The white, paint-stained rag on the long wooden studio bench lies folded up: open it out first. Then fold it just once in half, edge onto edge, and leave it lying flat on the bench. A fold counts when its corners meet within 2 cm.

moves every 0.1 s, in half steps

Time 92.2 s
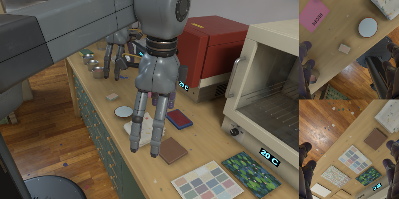C534 R510583347500600500527500596151t522413676i522587676m478587676r478413676e430534276 L476597452500600500473500404152t522588676i522412676m478412676r478588676e408568524

Rt500501500i500499500m500499500r500501500 Lt500499500i500501500m500501500r500499500
R501502506500504500500t500509500i500491500m500491500r500509500 L505500497500496500500t500491500i500509500m500509500r500491500
R503506519500508500500t500512500i500488500m500488500r500512500 L515500494498490501500t500488500i500512500m500512500r500488500
R507510530502512499500t500511500i500489500m500489500r500511500 L524502494498484501500t500489500i500511500m500511500r500489500
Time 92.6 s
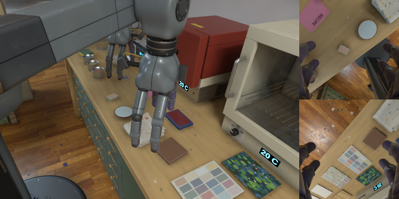C534 R510584350500600500531500595134t522423676i522577676m478577676r478423676e431534277 L478596451500600499478499402135t522577676i522423676m478423676r478577676e409568524

R510514536502514499500t500507499i500490499m500490499r500510499 L529504494498480501500t500493500i500511500m500511500r500489500e522500495
R509518538502516499500t500505500i500489500m500489500r500511500 L531506491498476501500t500495500i500511500m500511500r500489500e529498491
R509520543502518499500t500505500i500489500m500489500r500511500 L535504489498474501500t500495500i500511500m500511500r500489500e527490495
R510520545504518498500t500507500i500488500m500488500r500512500 L536506488496474502500t500494500i500511500m500511500r500489500e528486490
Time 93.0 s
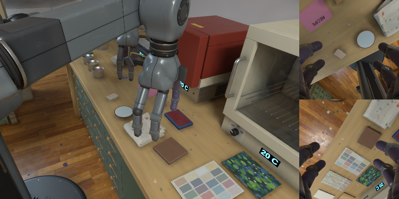C534 R512587358500600501541499591116t522430676i522565676m478565676r478435676e434535282 L485598450499600498494498400116t522570676i522435676m478435676r478565676e415566522

R509522547504518498500t500508500i500489500m500489500r500511500 L538508487496474502500t500493500i500511500m500511500r500489500
R510524549502520499500t500508500i500489500m500489500r500511500 L541506488497472499500t500492500i500511500m500511500r500489500
R509526552502522499500t500508500i500488500m500488500r500512500 L542508485497472499500t500491500i500512500m500512500r500488500
R508526550503520496500t500509500i500488500m500488500r500512500e515502528 L541508483496472500500t500491500i500512500m500512500r500488500
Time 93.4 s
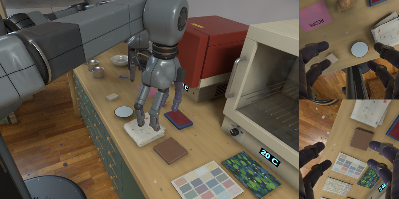C534 R514592369501600502555497583091t522440676i522551676m478551676r478449676e438536289 L494599447498600496515496401093t522560676i522448676m478448676r478552676e421562521

R509528547503520496500t500509500i500488500m500488500r500512500e512500528 L541510483496472500500t500491500i500512500m500512500r500488500
R508528545504520498500t500509500i500488500m500488500r500512500 L539510484497472499500t500491500i500512500m500512500r500488500
R508528545504518498500t500511500i500488500m500488500r500512500 L539508484497474499500t500490500i500512500m500512500r500488500
R506530542501516497500t500512500i500488500m500488500r500512500 L536510486497478499500t500489500i500512500m500512500r500488500
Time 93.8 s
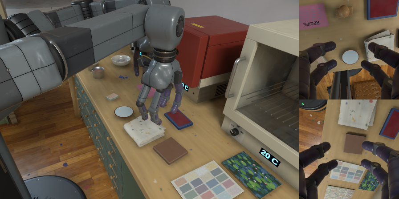C534 R516599380503600504568495573060t522455676i522534676m478534676r478466676e441537296 L504602443499600493537494407062t522546676i522465676m478465676r478535676e427557518

R506530537501514497500t500512500i500494500m500494500r500505500 L534510487496480497500t500488500i500506500m500506500r500494500
R504530534504514498500t500512500i500495500m500495500r500505500 L531510486496480497500t500488500i500506500m500506500r500494500
R503532532504514498500t500512500i500497500m500497500r500503500 L529512487497482499500t500487500e513478491
R503536532501512497500t500507499i500487497m500487497r500514497 L529516487497484499500t500496499i500508498m500508498r500492498
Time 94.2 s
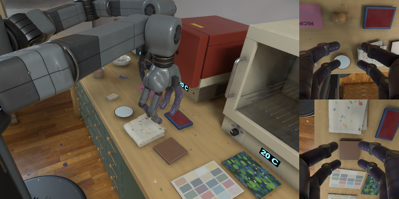C534 R517606388505600504575494566038t522471676i522527676m478527676r478472676e444540301 L511604440500600491550492414039t522530676i522472676m478472676r478528676e431553516

R505540531501512497500t500503500i500499500m500499500r500501500e508506523 L530516489497482499500t500488496i500520493m500520493r500480493
R503544532502512499500t500502500 L528522488497484499500t500495499i500505499m500505499r500495499
R505542531502510499500r500495501 L528522488499486498500t500490498i500509498m500509498r500491498
R503542528502508499500t500501500 L524522490499486498500t500503502i500489504m500489504r500511504
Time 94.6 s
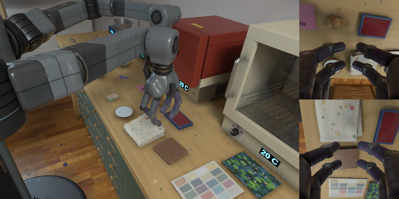C534 R518616395506600504580493559034t522473676i522527676m478527676r478473676e446543307 L517609438501599490560491420018t522521674i522484673m478484673r478516673e435550513

R501540524501508497500 L524520490497486499500i500490503m500490503r500510503
R501534520501508497500 L518518491497490499500
R501526515502506499500 L512514494499494498500
R500516509 L508508498499496498500
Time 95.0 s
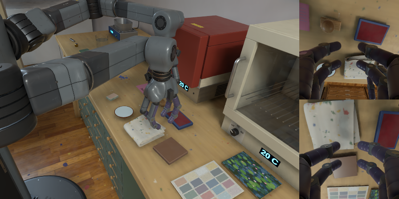C534 R518623399506600505583492555035t522473676i522527676m478527676r478473676e447547310 L521613436502599489565490425034t522527676i522474676m478474676r478526676e438548512

R500506504 L504502498499498498500m500499500
R500500500
hold
hold
hold
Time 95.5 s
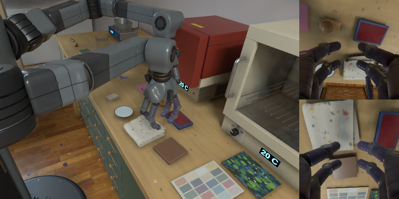C534 R518623399507600505583492555035t522473676i522527676m478527676r478473676e447547311 L521613436503599489566489425034t522527676i522474676m478473676r478526676e438548512

R502510499
R504522495
R506532495
R506534495500498500500e502506504
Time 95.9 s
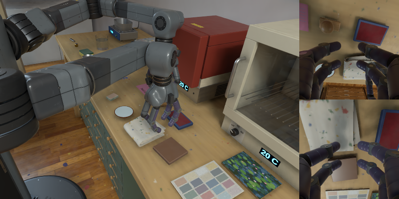C534 R519626399507600505583492555035t522473676i522527676m478527676r478473676e448550311 L521613436503599489565489425034t522527676i522474676m478473676r478526676e438548512

R504528495e502504504
R504518495499498498500e503510501
R501514497e502512499
R500512500e501504502
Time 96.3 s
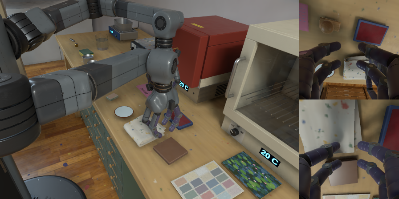C534 R520632398507600505582492556035t522473676i522527676m478527676r478473676e448551311 L521613436503599489565489425034t522527676i522474676m478473676r478526676e438548512

R500514500
R500512500i500499500m500499500
R496508497t500505499i500492498m500492498r500507498
R494502497502500499500t500503500i500496500m500496500r500503500
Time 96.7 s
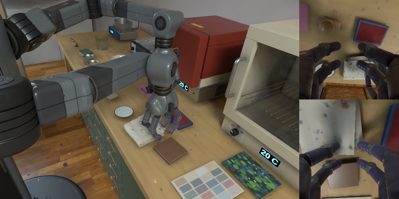C534 R520635398507600505582492556034t522473676i522526676m478526676r478473676e448552311 L521613436503599489565489425034t522527676i522474676m478473676r478526676e438548512

R494500497t500505499i500493498m500493498r500507498
R495498496501500497500t500514495i500480493m500480493r500520493
R495500496501500497500t500524490i500466484m500466484r500534484
R494500497503500496500t500525488i500466482m500466482r500534482
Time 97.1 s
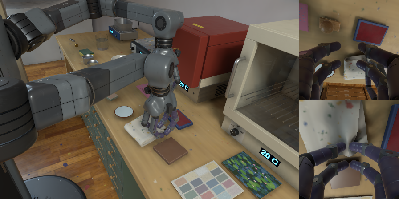C534 R519635397508600506582490556005t522486672i522510671m478510671r478489671e447551308 L521613436503599489565489425034t522527676i522474676m478473676r478526676e438548512

R494500497t500519491i500474486m500475487r500525487
R495498496
R494498497t500519491i500473485m500475486r500525487
R495500498t500520491m500474486r500526486
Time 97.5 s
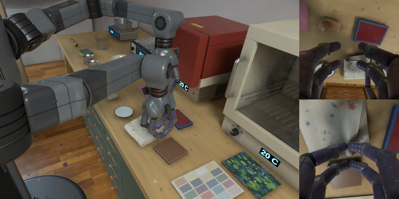C534 R518635396510599507582488556000t522489672i522507671m478506670r478493670e447551306 L521613436503599489565489425034t522527676i522474676m478473676r478526676e438548512

R496500497t500521490i500472484m500473485r500527485
R495498496
R493498495502500499500t500521489i500470483m500472484r500528484
Rt500522489
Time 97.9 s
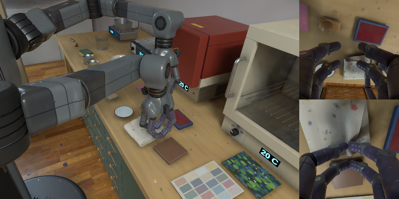C534 R517634396510599507582488556000t522489673i522507672m478506671r478493671e447551304 L521613436503599489565489425034t522527676i522474676m478473676r478526676e438548512

R496500497
R497498499500502500500m500471483r500529483
R493490499503510501500t500523488i500469482
R484480499505520502500
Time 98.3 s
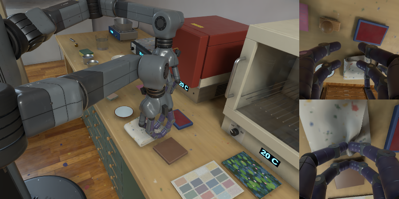C534 R516634395510599508584487553000t522489673i522507672m478506672r478493671e446551303 L521613436503599489565489425034t522527676i522474676m478473676r478526676e438548512

R470470498508536503500e488478472
R459464499512548505500i500469481m500470482r500530483e484472465
R454468502515552503500 L498502492499500503500
R452478503514556502500 L498506483498500505500
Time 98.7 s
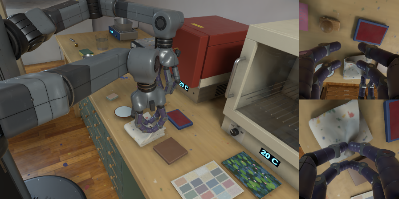C534 R508627395512598513596486522000t522490674i522507672m478506672r478494672e443546296 L521613435502599488566490425034t522527676i522474676m478473676r478526676e438548511

R448492504515560499500 L497512468497498508500e523474479
R446500505514562493500 L497514456497498511500e528462472
R446506508512560489500i500468481 L497516452496498513500
R445508511510558486500r500530482e494518480 L496518450494498514500
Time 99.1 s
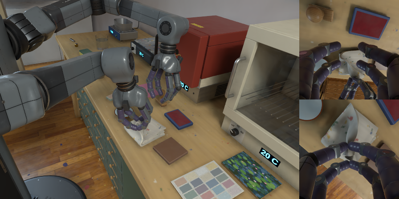C534 R497626397523596515595481476000t522490673i522507672m478506672r478494672e439542288 L520616427494599486567493426034t522527676i522474676m478473676r478526676e445541506

R445508515507560483500e507562487 L496520448494498514500e536474461
R444508518505562479500e516580510 L496522441492498515500e538470456
R450506517502558478500e522552534 L497522438493498517500e539470450
R459506517498550483500t500524487 L496524441493498517500e536476452
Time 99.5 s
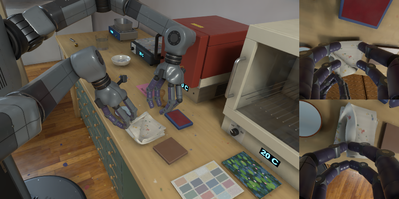C534 R486627399542591505572470437000t522490674i522507673m478506672r478494672e442554290 L519621414482597482569499427034t522527676i522474676m478473676r478526676e453535496

R472504512496534488500 L496518450493498513500e531480455
R488504506 L496516462494498510500e523488466
R498500501499504498500 L498510474497498506500
L500504487
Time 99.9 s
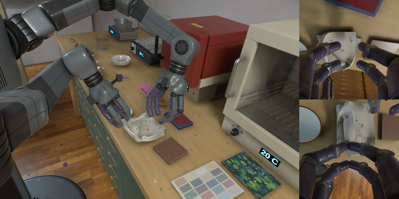C534 R482628401547588497560466428000t522490674i522507673m478506672r478494672e444554296 L518624406475594478569502428034t522527676i522474676m478473676r478526676e459532488

hold
hold
hold
hold
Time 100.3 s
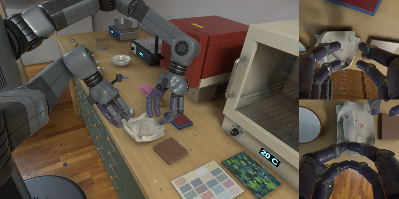C534 R482628401547588497560466427000t522490674i522507673m478506672r478494672e444554296 L518624405475594478570502428034t522527676i522474676m478473676r478526676e459532488

R499500498
hold
hold
hold
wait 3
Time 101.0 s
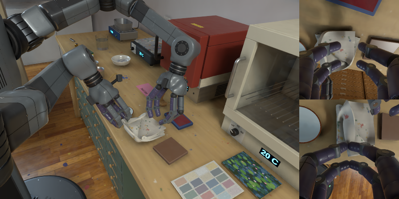C534 R482628401547588497560466427000t522490674i522507673m478506672r478494672e444554295 L518624405475594478570502428034t522527676i522474676m478473676r478526676e459532488

L500512500500498500500
L501526502e503498494
L499534503e503492489
L501534502500498500500e504496491
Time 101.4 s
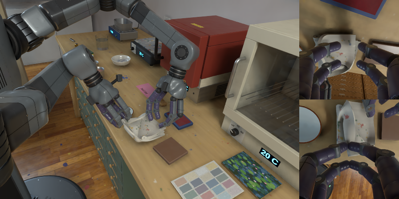C534 R482628401547588497560466427000t522490674i522507673m478506672r478494672e444555296 L519629405475594477570502429034t522527676i522474676m478473676r478526676e460532486

L501528502
L499522503
L499516503
L500512500
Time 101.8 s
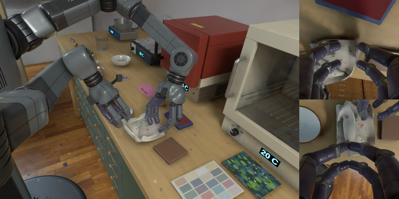C534 R482628401547588497560466427000t522490674i522507673m478506672r478494672e444555295 L518634405474594477571502429034t522527676i522474676m478473676r478526676e461533486

L500512500
L500512500i500501500m500501500r500499500
L498506501t500496499i500507498m500507498r500493498
L496502502t500497500i500504500m500504500r500496500
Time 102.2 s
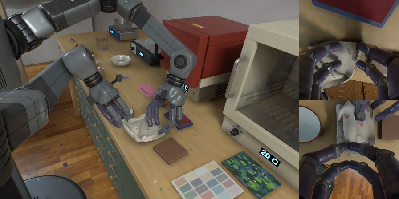C534 R482628401547588497560466427000t522490674i522507673m478506672r478494672e444555295 L518636406475594477571502429032t522526676i522475676m478475676r478525676e461533485

R500500500 L496500505t500494498i500509497m500509497r500491497
L496500505t500484494i500523491m500523491r500477491
L495500503t500474488i500536482m500536482r500464482
L496500502t500477489i500532483m500531483r500469483
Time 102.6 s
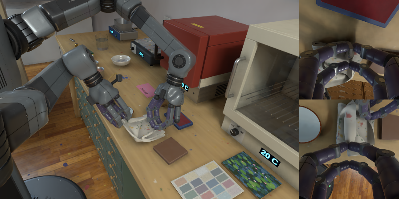C534 R482628401547588497560466427000t522490674i522507673m478506672r478494672e444555295 L517636406475594477571502429002t522512671i522492670m478493669r478507669e460533486

L497500504501500502500t500481492i500527486m500525487r500475487
L496500505
L496500505t500480491m500525487r500475487
L496498505t500479490i500529484m500526486r500474486
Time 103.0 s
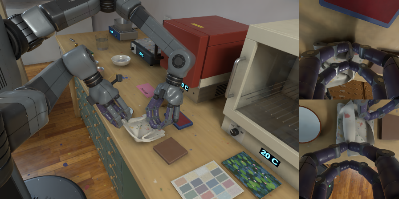C534 R482628401547588497560466427000t522490674i522507673m478506672r478494672e444555296 L517636407474594478571503429001t522512672i522492671m478493670r478506670e460533487

L495498503501500502500m500527485r500473485
L495500503i500530483
L497500504503500501500t500478489m500528484r500472484
L497500504503500501500
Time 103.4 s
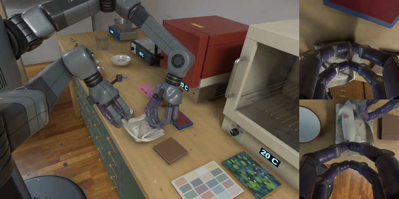C534 R482628401547588497560466427000t522490674i522507673m478506672r478494672e444555296 L516636408473594478571504430001t522512673i522492672m478493671r478506671e460533487

Li500531483
Li500531482
L500492500m500529483r500471483
L500482500t500477488i500531482
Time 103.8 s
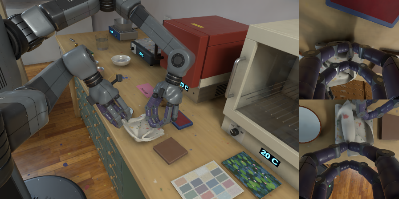C534 R482628401547588497560466427000t522490674i522507673m478506672r478494672e444555296 L516636408473594479571505430001t522512673i522492672m478493671r478506671e460533487

L499470498
L497464499
L498462501
L500468500
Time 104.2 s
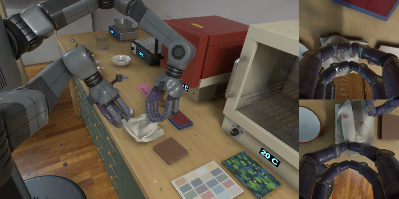C534 R482628401547588497560466427000t522490674i522507673m478506672r478494672e444555296 L515628408473594479571504430001t522511673i522491672m478493671r478506671e458530488

L500482500
L500494500501500502500
L500500500
hold
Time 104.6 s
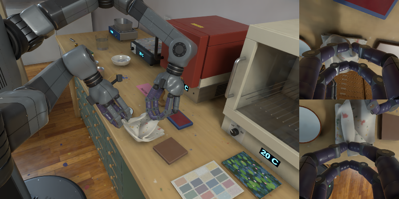C534 R482628401547588497560466427000t522490674i522507673m478506672r478494672e444555296 L516626408473594479571505430001t522511673i522491672m478493671r478506671e457530488

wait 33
Li500532481
hold
hold
hold
hold
hold
hold
hold
hold
hold
hold
hold
hold
hold
hold
hold
hold
hold
hold
hold
hold
hold
hold
hold
hold
hold
hold
R496488502502506504500 L502486499503478496500
R493474504502512508500 L504474500505456493500
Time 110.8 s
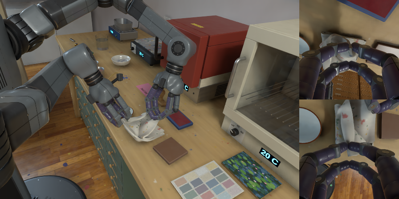C534 R482627401546589497559467426000t522490674i522507673m478506672r478494672e444555296 L516626408475594478575505434001t522511673i522491672m478493671r478506671e456529489

R491462505504516512500 L505460502509440491500
R489456506506518512500 L506456503512430494500e465472520
R489452506507518514500 L511452503515422494500
R491450505507518517500 L514450506516416496500
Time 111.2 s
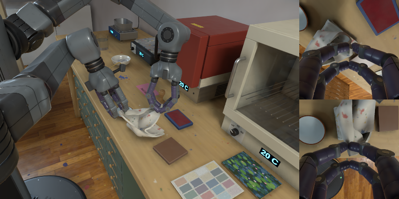C534 R479617402535594495551477417000t522490674i522507673m478506672r478494672e445554297 L519615409494598479599504488000t521511673i522492672m478493671r478506671e449522493

R489448506507518517500 L516448510517414498500
R489448506508518516500e500484504 L516448514516412501500i500531482
R488450504507514514500e500486504 L515450517515416503500
R488452504506510512500 L515454517513420504500e492468475
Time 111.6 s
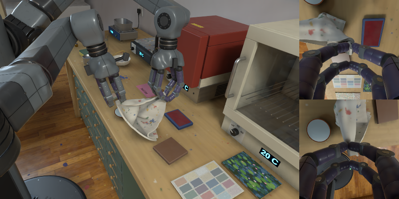C534 R476606403524597497542487410000t522490674i522507673m478506672r478494672e445552298 L523604413504599490586502551000t521512673i522492672m478493671r478506671e444509488

R489458506504506512500 L515460519512426505500e496486488
R492460506503502510500 L511464526507432505500e499498498
R490462507503500510500 L507462530505432506500e493492499
R489462508503498510500 L502462535505432506500e491496505
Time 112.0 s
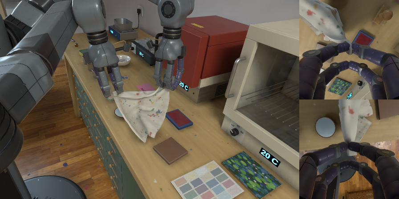C534 R474597405516599499542493410000t522490674i522507673m478506672r478494672e445550299 L525596419503600497548501588000t521512674i522493672m478493671r478506671e442508487

R489458510502496508500 L497460538505430506500e488500511
R489460510502496508500e497468508 L493464542504430507500
R490462514502496508500e495452512 L493466547501432506500
R488462515502496508500e497462515 L490466546501436506500
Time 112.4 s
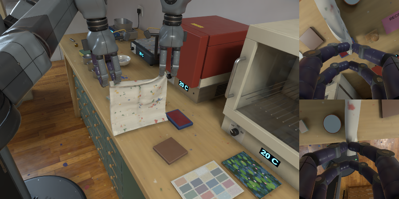C534 R472589408510599501545496411000t522490674i522507673m478506672r478494672e445544301 L523588429499600499498501600000t521512674i522493672m478493671r478506671e438506489

R488466515502494508500e499478516 L485468544501440506500
R492470511501494506500e497474511 L485470540501446506500
R494474510501496506500e494468510 L486476534501454506500
R494478510500496504500e494474505 L490482528500462504500
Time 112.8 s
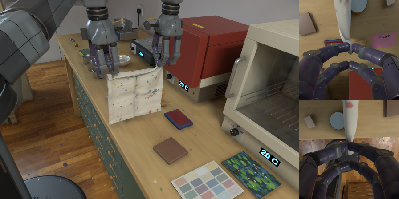C534 R470582410506600502548499413000t522493673i522503671m478506672r478494672e444538304 L520582437496600498461500592000t521512674i522493672m478493671r478506671e432504492

R495484507t500522488m500469481r500531482e497484506 L492486520501472502500
R497492504501498502500e499494503 L495492512501484502500
R501502497t500496503i500505504m500504504r500495504 L496502502501492502500
R504510491t500499503i500503504m500502504r500498504 L502510495
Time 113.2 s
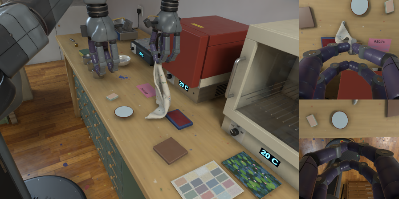C534 R469581411505600503550500413000t522491674i522505673m478507673r478493673e443536305 L519581439496600497450500587000t521512674i522493672m478493671r478506671e430503493

R507522487i500502503m500501503r500499503 L507522487
R510530484t500504501i500499502m500497501r500503501 L511530483
R511534478t500507497i500491497m500490496r500510496 L512534480
R508522485t500519490i500475486m500474486r500526486 L508522485
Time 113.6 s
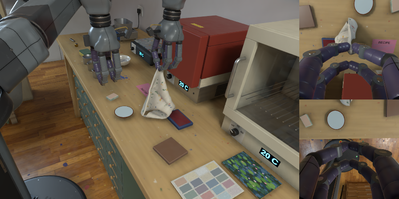C534 R471587408504600503550500413000t522491677i522507676m478508676r478492676e443539301 L521587436495600498450499587000t521512674i522493672m478493671r478506671e433504490

Rt500517491i500476487m500476487r500524487
Rt500509496i500487494m500486494r500513494
Rt500502499i500497499m500496499r500503499
hold
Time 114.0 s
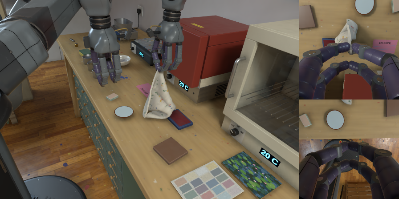C534 R471588407505600503550500413000t522491676i522506676m478508676r478492676e443539301 L521588435495600498450500587000t521512674i522493672m478493671r478506671e434504490

Rm500496498
Rt500503498i500497498r500504498
hold
Rm500496498
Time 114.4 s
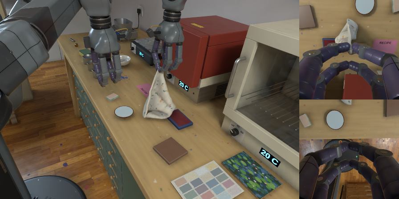C534 R471588407505600503550500413000t522491675i522507675m478508676r478492676e443539301 L521588435495600498450500587000t521512674i522493672m478493671r478506671e434504490

Rt500502499
Rr500503498
hold
Ri500497499
Rm500497498
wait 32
Rr500503499
Rm500497499
hold
hold
hold
hold
hold
hold
hold
hold
hold
hold
hold
hold
hold
hold
hold
hold
hold
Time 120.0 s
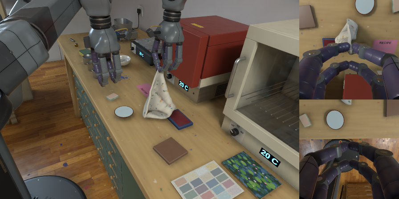C534 R471588407505600503550500413000t522491676i522507675m478508675r478492675e443539301 L521588435495600498450500587000t521512674i522493672m478493671r478506671e434504490

R511516499502488495500t500502499i500498499
R524534499506474490500t500497500i500503500m500502500r500498500
R533546499510466488500t500488500i500513501m500512501r500488501
R539550498510462486500t500483500i500519501m500518501r500482501
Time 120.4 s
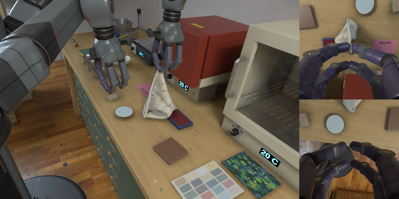C534 R477596407510599509566500425012t522483676i522514676m478515676r478485676e444544298 L521588435495600498450500587000t521512674i522493672m478493671r478506671e434504490

R542558498512458485500
R547562500515456485500t500494500
R550564501518454486500i500503500m500503500r500497500
R554566499518452486500e490554467
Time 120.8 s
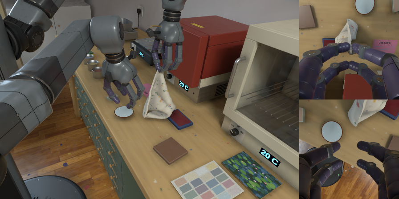C534 R486607408514597522585499447033t522473676i522526676m478526676r478474676e443555291 L521588435495600498450500587000t521512674i522493672m478493671r478506671e434504490

R554566499519452488500t500501501m500499500r500501500e490552472
R553564502520452490500t500501501i500499500
R553562502520454492500t500501500
R549558504520458494500
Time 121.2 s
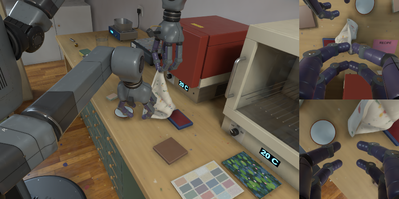C534 R498621409510591539598498481032t522474676i522526676m478525676r478475676e441567287 L521588435495600498450500587000t521512674i522493672m478493671r478506671e434504490

R547552503518462495500t500501500i500499500m500499500r500501500
R540546504516466496500t500501500
R530538502512474498500
R523530501511480499500
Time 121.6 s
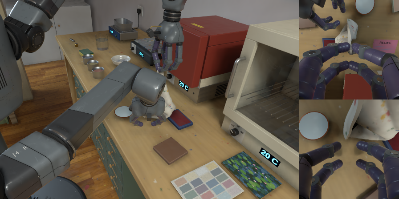C534 R506631410499586551600497506030t522475676i522525676m478525676r478475676e441577290 L521588435495600498450500587000t521512674i522493672m478493671r478506671e434504490

R513516500
hold
R500498500500500500500
hold
